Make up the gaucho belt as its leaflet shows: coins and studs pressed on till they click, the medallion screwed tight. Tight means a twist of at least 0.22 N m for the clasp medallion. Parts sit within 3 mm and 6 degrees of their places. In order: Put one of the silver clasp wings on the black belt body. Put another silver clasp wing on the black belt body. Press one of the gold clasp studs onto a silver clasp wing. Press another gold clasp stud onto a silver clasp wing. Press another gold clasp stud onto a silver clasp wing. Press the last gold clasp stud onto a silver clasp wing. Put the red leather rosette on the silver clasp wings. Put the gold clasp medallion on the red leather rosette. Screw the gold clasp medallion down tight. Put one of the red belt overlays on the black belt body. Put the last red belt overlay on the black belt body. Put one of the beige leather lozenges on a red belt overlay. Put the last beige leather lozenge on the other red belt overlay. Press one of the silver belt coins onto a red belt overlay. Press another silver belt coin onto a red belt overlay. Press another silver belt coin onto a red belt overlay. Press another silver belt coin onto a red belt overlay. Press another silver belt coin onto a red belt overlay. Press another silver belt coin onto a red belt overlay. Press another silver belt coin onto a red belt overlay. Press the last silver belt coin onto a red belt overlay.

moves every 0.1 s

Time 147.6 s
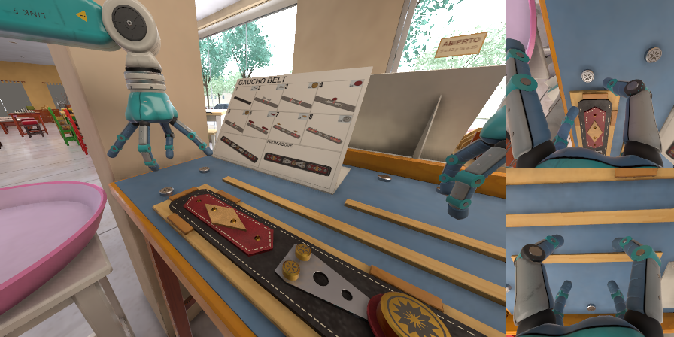C522 R572531291500600499494501600092t500445623i549500623m500551623r449500623e630482248 L451529331500600499494500600054t500534623i597500608m500466623r404500608e387471297

R512501551t500506500i488500500m500488500r512500500 L491497527
R512502552t500508500i488500500m500488500r512500500 L495497515
R511503552t500509500i489500500m500488500r512500500
R510503551501499499500t500509500i495500500m500495500r505500500
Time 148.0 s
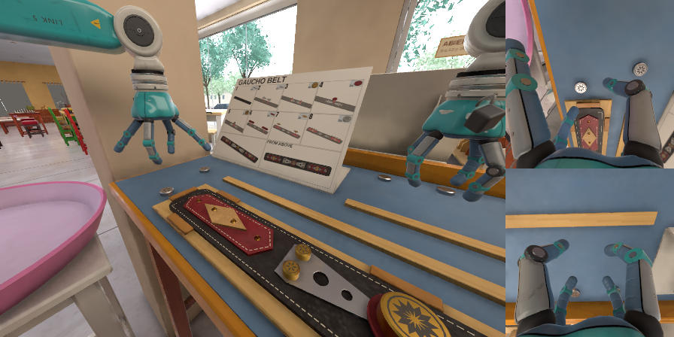C522 R577533314499600499493501600071t500453623i536500623m500538623r462500623e622484258 L448529339500600500494500600054t500534623i597500608m500466623r404500608e389472297

R511502548t500510500i495500500m500495500r505500500
R512501548t500512500m500496500r504500500
R512501549t500502499i495500499m500494499r506500499
R510500545501499500500t500510497i483500495m500481494r519500494
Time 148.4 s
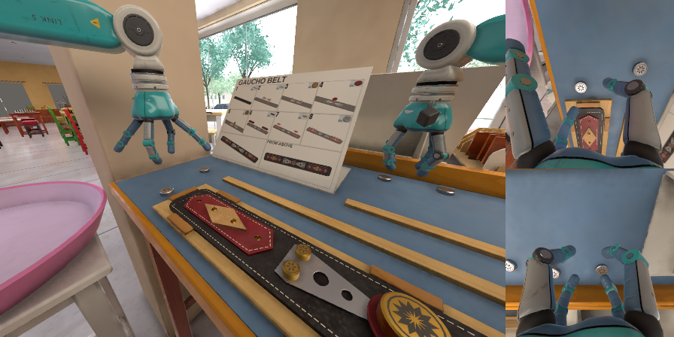C522 R582534338500600499492501600054t500464623i531500623m500531623r469500623e610483269 L448529338500600500494500600054t500534623i597500608m500466623r404500608e389471297

R509500539t500502500i499500500m500498500r502500500 L500499499
R506503527t500510498i490500497m500490497r510500497
R503507514t500500501i508500502m500508502r492500502
R502507506t500500501
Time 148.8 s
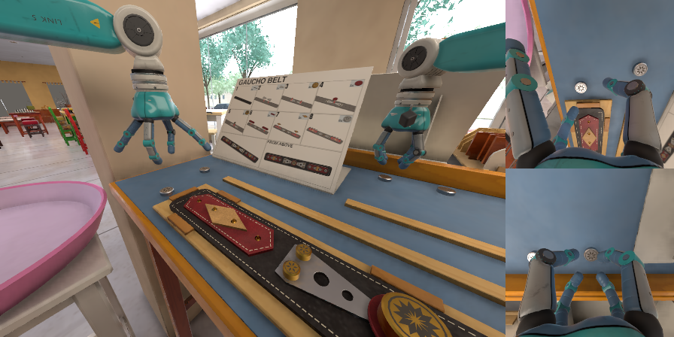C522 R584537348500600500491500600041t500470622i525500621m500525621r475500621e597482276 L448529338500600500494500600054t500534623i597500608m500466623r404500608e389471297

R501504502m500508502r492500502
R500501501
hold
hold
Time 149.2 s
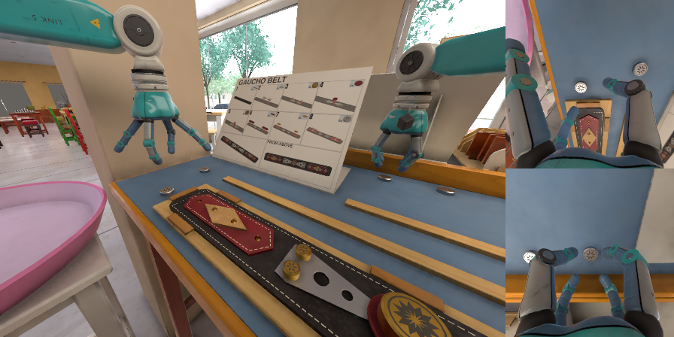C522 R585538348500600500491500600049t500469623i531500623m500531623r469500623e595483277 L448529338500600500494500600054t500534623i597500608m500466623r404500608e389471297

hold
R499509500t500505500i496500500m500495500r505500500
R498519501
R498521501t500505500
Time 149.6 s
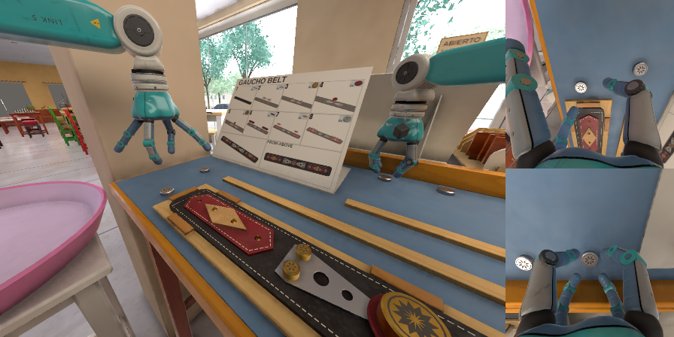C522 R584543349500600500491500600041t500473623i528500623m500528623r472500623e594485277 L448529338500600500494500600054t500534623i597500608m500466623r404500608e389472297

R498516500t500505500i496500500m500495500r505500500
R500510499t500505500i496500500m500495500r505500500 L500498499
R500504499t500505500
R500500499t500505500i496500500m500495500r505500500
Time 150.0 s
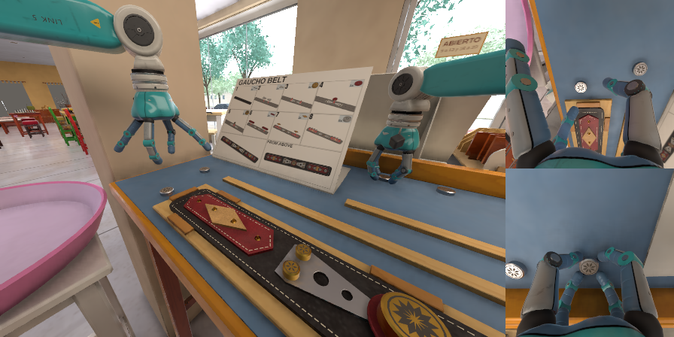C522 R584547349500600500491500600031t500478623i524500623m500523623r477500623e592487277 L448529338500600500494500600054t500534623i597500608m500466623r404500608e389471298

Rt500505500i496500500m500495500r505500500
Rt500505500m500495500r505500500
Rt500505500i496500500m500495500r505500500
Rt500500499i496500501m500500499r500500499
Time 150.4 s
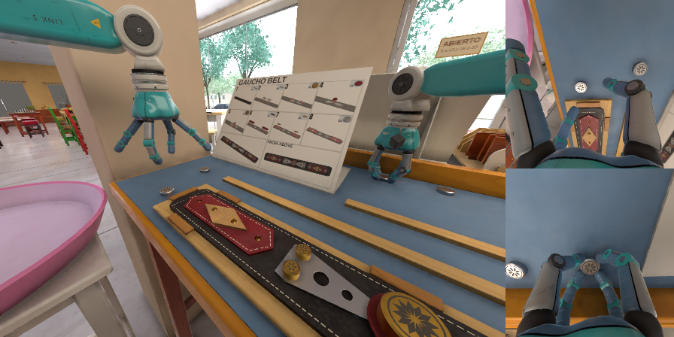C522 R584547349500600500491500600025t500481624i520500623m500520624r480500624e592487277 L448529338500600500494500600054t500534623i597500608m500466623r404500608e389471298

Rt500500499i496500500m500500499r500500499
R500499500i498500500
R500492499t500505499i498500499m500495499r506500499
R500484499
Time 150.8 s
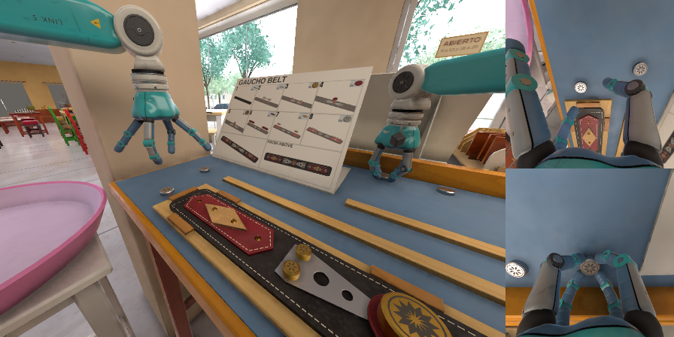C522 R584545349500600500491500600025t500482623i519500623m500520623r480500623e592487277 L448529338500600500494500600054t500534623i597500608m500466623r404500608e389471297

R499474498
R497470496i497500499e509485498
R492474490i497500498e516487494
R485483481r504500498
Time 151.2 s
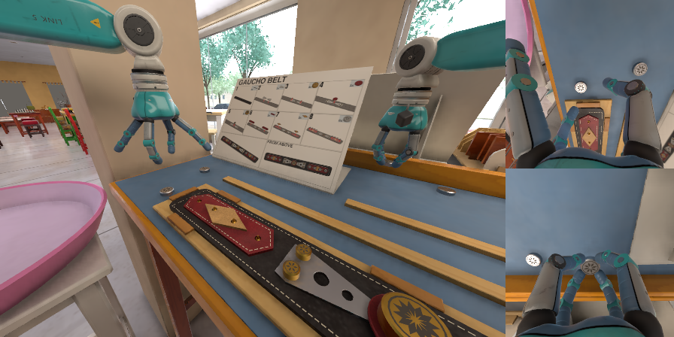C522 R582535346500600500491500600024t500482624i519500623m500520624r481500624e597482276 L448529338500600500494500600054t500534623i597500608m500466623r404500608e389471297

R476492471
R469497464
R465498461
R463498461
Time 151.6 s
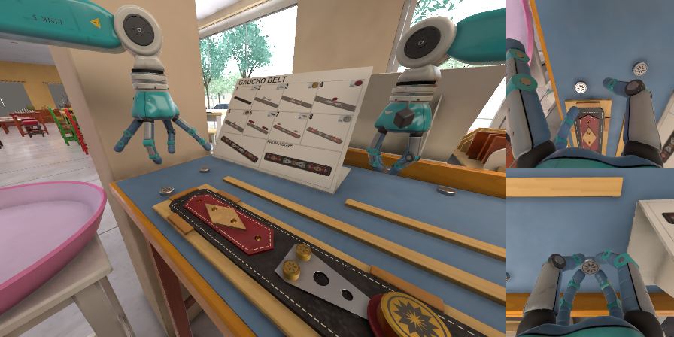C522 R568534331500600501491499600024t500482624i519500622m500520624r481500623e607484270 L448529338500600500494500600054t500534623i597500608m500466623r404500608e389471298

R462498460e508504494
R463498460e505502496
R462499461
R459499464
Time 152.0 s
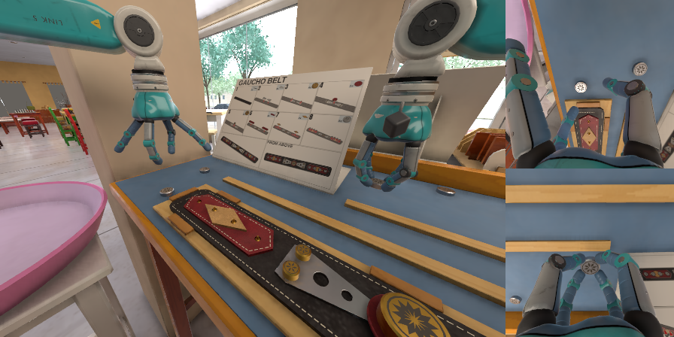C522 R552534315500600501491500600024t500482624i519500622m500520624r481500623e609486269 L448529338500600500494500600054t500534623i597500608m500466623r404500608e389472298

R454499469
R449499475
R447498483
R445499489
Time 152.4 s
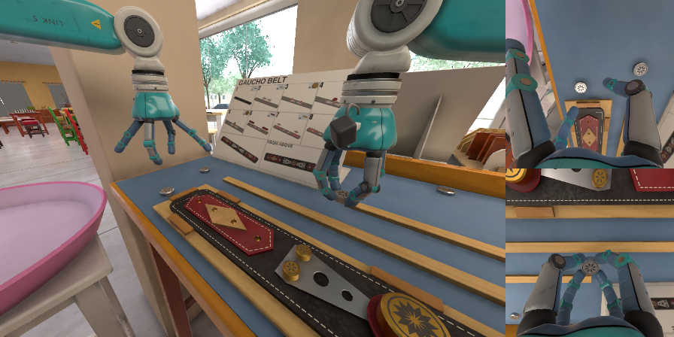C522 R534534306500600500491500600024t500482624i519500622m500520624r481500623e598488274 L448529338500600500494500600054t500534623i597500608m500466623r404500608e389472298

R443499493
R442499495
R444498495
R447499494
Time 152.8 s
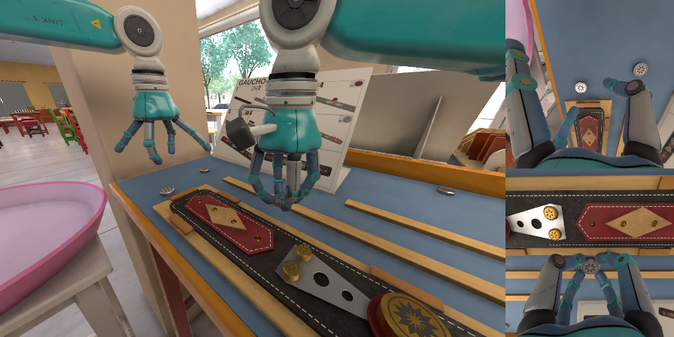C522 R506535303500600500491500600024t500482624i519500622m500520624r481500623e577489281 L448529338500600500494500600054t500534623i597500608m500466623r404500608e389472298

R452498494
R459498496
R472504497
R484510499t500503499i498501500m499495498e486502499
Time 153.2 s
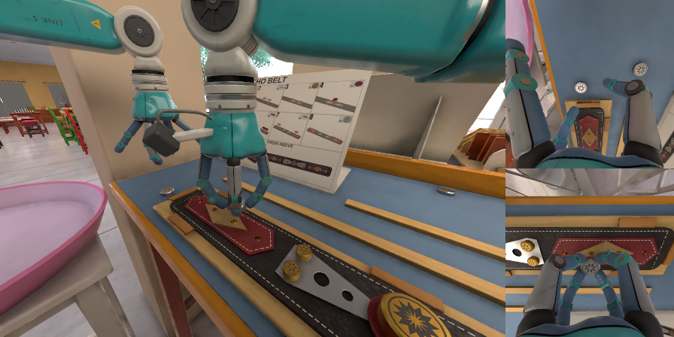C522 R491536301500600500491500600024t500482624i519500622m500520624r481500623e561488282 L448529338500600500494500600054t500534623i597500608m500466623r404500608e389472298

R493510499
R498506499
R500503498
R500501499
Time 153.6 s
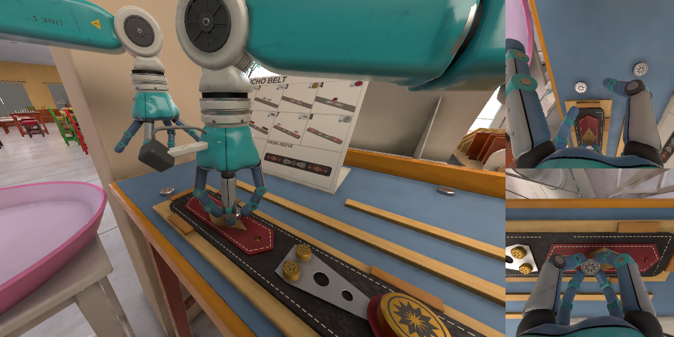C522 R490539301500600500491500600024t500482624i520500623m500520624r481500623e560489281 L448529338500600500494500600054t500534623i597500608m500466623r404500608e389472298

R500500499
hold
hold
hold
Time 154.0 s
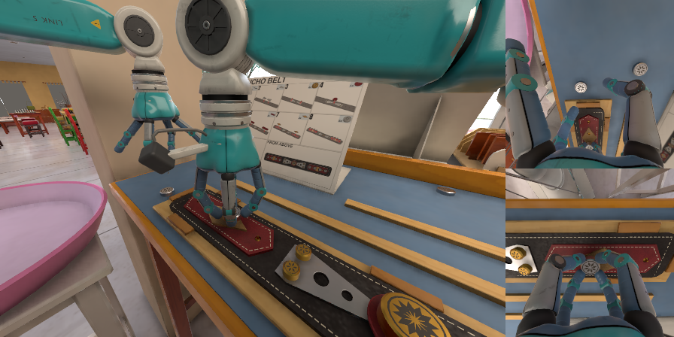C522 R490540301500600500491500600024t500482624i520500623m500520624r481500623e560490281 L448529338500600500494500600054t500534623i597500608m500466623r404500608e389472298

R501498498
R502498497
R502499498
R501499499
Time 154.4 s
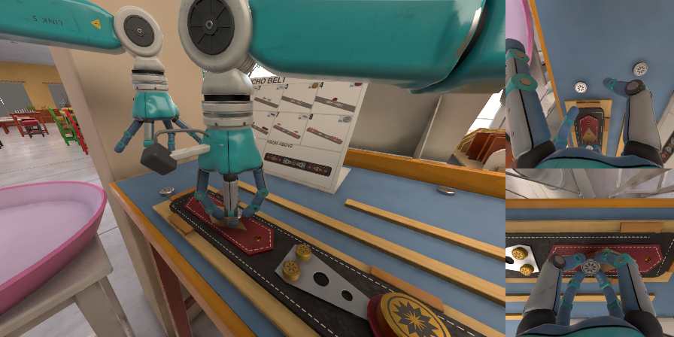C522 R491540301500600500491500600024t500482624i520500623m500520624r481500623e560490281 L448529338500600500494500600054t500534623i597500608m500466623r404500608e389472298

R501501499i497501498r504501498
R500502499
R500503499
R500503499
